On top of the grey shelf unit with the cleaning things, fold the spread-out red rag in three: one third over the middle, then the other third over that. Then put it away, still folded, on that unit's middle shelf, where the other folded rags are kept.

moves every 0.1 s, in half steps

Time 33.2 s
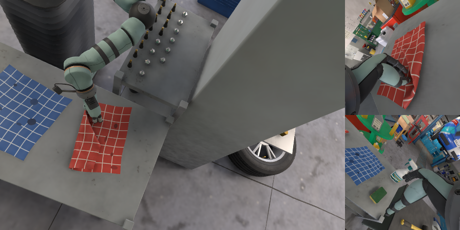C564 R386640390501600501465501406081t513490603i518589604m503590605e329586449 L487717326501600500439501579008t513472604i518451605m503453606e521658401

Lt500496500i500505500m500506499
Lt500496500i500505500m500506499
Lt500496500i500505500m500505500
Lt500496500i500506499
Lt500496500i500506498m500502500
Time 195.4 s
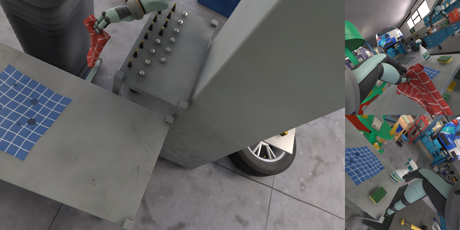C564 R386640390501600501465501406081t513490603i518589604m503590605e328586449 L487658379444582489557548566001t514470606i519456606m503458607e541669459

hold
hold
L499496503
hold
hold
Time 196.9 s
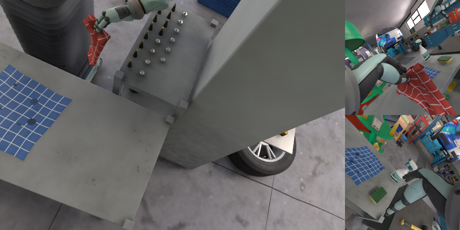C564 R386640390501600501465501406081t513490603i518589604m503590605e328586449 L487658379444582489557548566001t514470606i519456606m503458607e541669459

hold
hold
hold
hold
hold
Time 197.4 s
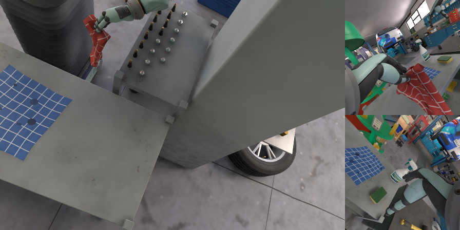C564 R386640390501600501465501406081t513490603i518589604m503590605e328586449 L487658379444582489557548566001t514470606i519456606m503458607e541669459

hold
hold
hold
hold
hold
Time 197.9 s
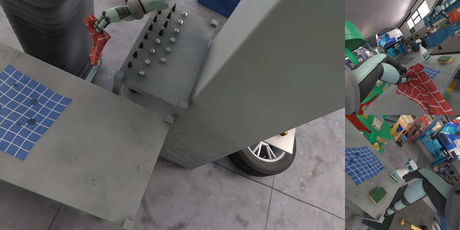C564 R386640390501600501465501406081t513490603i518589604m503590605e328586449 L487658379444582489557548566001t514470606i519456606m503458607e541669459

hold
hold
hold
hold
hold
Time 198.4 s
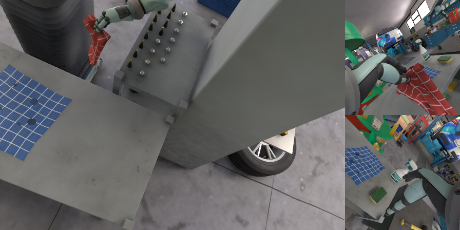C564 R386640390501600501465501406081t513490603i518589604m503590605e328586449 L487658379444582489557548566001t514470606i519456606m503458607e541669459

L491536510511498494500
L484574514522496490500
L482586517525494487500
L485588518525494487500
L488588519525494487500
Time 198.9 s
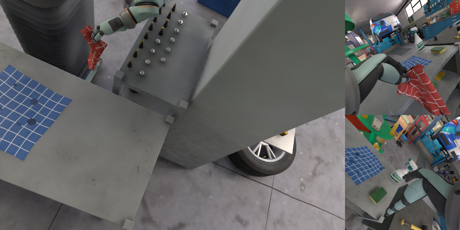C564 R386640390501600501465501406081t513490603i518589604m503590605e329586449 L484677383451587502558530576001t514470606i519457606m503458607e541669464

L490586520523492486500
L493586523515490482500
L497586528506488481500
L498586532504486482500
L500586532504486482500
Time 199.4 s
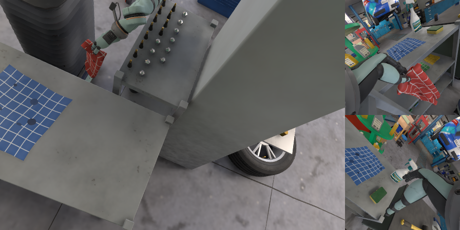C564 R386640390501600501465501406081t513490603i518589604m503590605e329586449 L483702389464593510552512584001t513470606i519457606m503458607e540671471

L498586524500486483500
L493586517499486484500
L491584511489488487500
L489584506480490492500e443582549
L484584501477490493500e427590551
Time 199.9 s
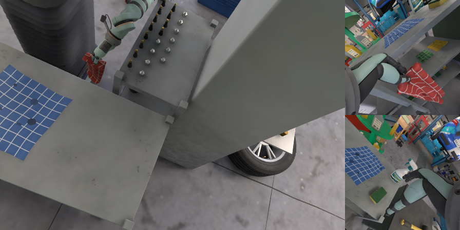C564 R386640390501600501465501406081t513490603i518589604m503590605e329586449 L482727393475597499543512589001t513470606i519457606m503458607e531685481

L478582499477490493500e420582545
L478584493477490495500e418572537
L477578489477492495500e422560527
L484546495486496496500
L494512500495498498500
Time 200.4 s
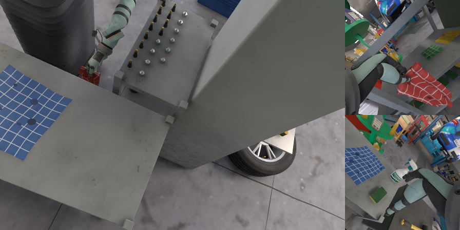C564 R386640390501600501465501406081t513490603i518589604m503590605e329586449 L476748390479596479537528589001t513470606i519457606m503458607e512702489

hold
hold
hold
hold
L501498502
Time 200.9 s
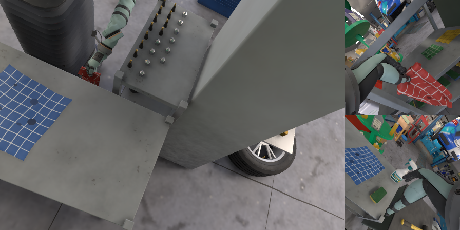C564 R386640390501600501465501406081t513490603i518589604m503590605e329586449 L476748390480596478537528589001t513470606i519457606m503458607e511702490

L503496501
hold
hold
hold
L498498501
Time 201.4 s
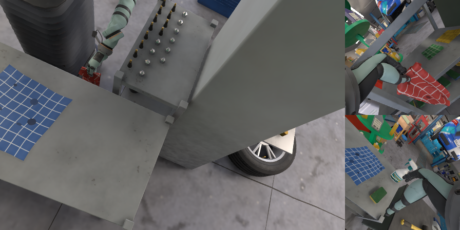C564 R386640390501600501465501406081t513490603i518589604m503590605e329586449 L477748390480596478537528589001t513470606i519457606m503458607e511702489

hold
L499496503
hold
hold
hold
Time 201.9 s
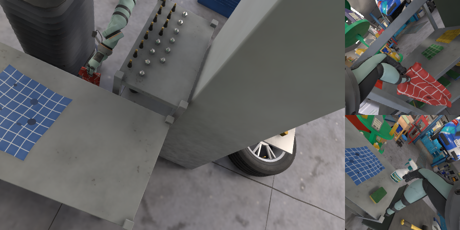C564 R386640390501600501465501406081t513490603i518589604m503590605e329586449 L477748390480596478537528589001t513470606i519457606m503458607e511702489

hold
hold
R499496503 L499500503e509498497
R499494504 L499506503e521494493
Re499510503 L499512503e526496489
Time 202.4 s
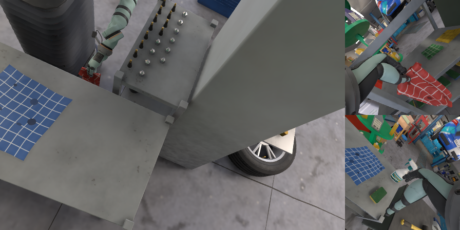C564 R386640390501600501465501406081t513490603i518589604m503590605e329587449 L477749390480596478537528589001t513470606i519457606m503458607e513702489

Re499514503 L501516502e524500490
Re499518503 L501522502e521506488
Re499520504 L499526503e519510489
R498494505e499524504 L499530503500500500500e519514487
Re501528504 L499534503e517518488
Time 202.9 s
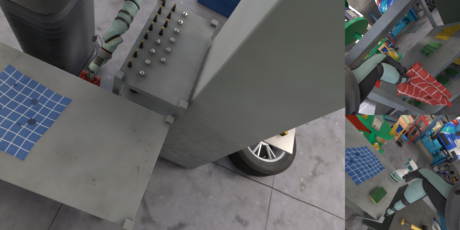C564 R386640390501600501465501406081t513490603i518589604m503590605e328592450 L477757390480596479537527589001t513470606i519457606m503458607e519703486

Re501530504 L499536503500500500500e515520488
Re503532501 L499538503e513520487
Re504532501 L499536503e511520488
Re504532501 L498536501e509522489
Re504532499 L500534500e509522489
